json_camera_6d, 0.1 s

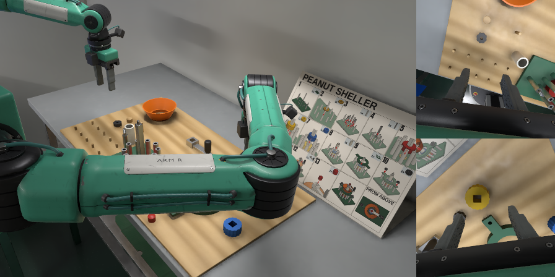R 121 53 1071, -2 84 54, 21 53 -82, 71. L -328 -176 1246, -1 84 54, 75 36 -55, 51. Camera 723, 1 -84 -54
{"right": {"position": [0.121, 0.053, 1.071], "rotation": [0.978, -0.094, 0.185, 0.207, 0.530, -0.823], "gripper": 0.071}, "left": {"position": [-0.328, -0.176, 1.246], "rotation": [0.659, -0.401, 0.636, 0.752, 0.359, -0.553], "gripper": 0.051}}

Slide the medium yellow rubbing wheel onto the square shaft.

{"right": {"position": [0.129, 0.063, 1.099], "rotation": [0.981, -0.092, 0.169, 0.191, 0.534, -0.824], "gripper": 0.067}, "left": {"position": [-0.328, -0.175, 1.247], "rotation": [0.659, -0.400, 0.636, 0.752, 0.359, -0.553], "gripper": 0.051}}
